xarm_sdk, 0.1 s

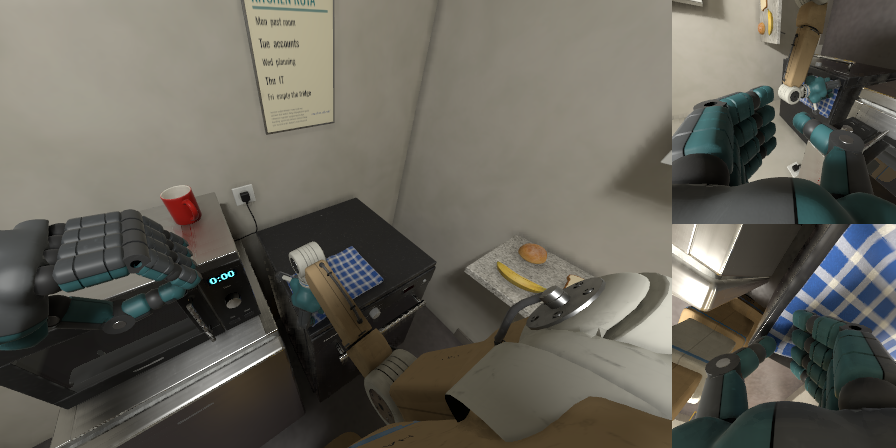R 469 -194 30, 1 -2 -100, 58 -81 2, 22, tips 0 -25 180, 43 22 183, 14 22 183, -14 22 183, -43 22 183. L 390 50 470, 8 -85 -51, -9 51 -86, 26, tips 0 27 180, 43 -24 183, 14 -24 183, -14 -24 183, -43 -24 183. Head -31 39. Camera 90 -43 735, 66 -41 -63, -52 -85 0
right.set_servo_cartesian([469.3, -193.5, 29.6, 178.9, 0.1, 35.7])
right.set_gripper_position(119)
right.move_thumb(0.0, -25.5, 180.3)
right.move_index(42.7, 22.2, 183.4)
right.move_middle(14.2, 22.2, 183.4)
right.move_ring(-14.2, 22.2, 183.4)
right.move_little(-42.7, 22.2, 183.4)
left.set_servo_cartesian([390.4, 50.2, 469.9, -121.0, -2.3, -173.2])
left.set_gripper_position(141)
left.move_thumb(0.0, 27.5, 180.2)
left.move_index(42.7, -24.3, 183.3)
left.move_middle(14.2, -24.3, 183.3)
left.move_ring(-14.2, -24.3, 183.3)
left.move_little(-42.7, -24.3, 183.3)
head.move(-31.5, 39.0)

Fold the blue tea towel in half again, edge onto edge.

right.set_servo_cartesian([469.3, -194.4, 26.2, 179.1, 0.3, 35.7])
right.set_gripper_position(114)
right.move_thumb(0.0, -23.5, 180.3)
right.move_index(42.7, 22.6, 183.6)
right.move_middle(14.2, 22.6, 183.6)
right.move_ring(-14.2, 22.6, 183.6)
right.move_little(-42.7, 22.6, 183.6)
left.set_servo_cartesian([391.1, 50.2, 469.8, -121.1, -2.3, -173.2])
left.set_gripper_position(143)
left.move_thumb(0.0, 27.5, 180.3)
left.move_middle(14.2, -24.8, 183.3)
left.move_ring(-14.2, -24.8, 183.3)
head.move(-31.4, 39.0)
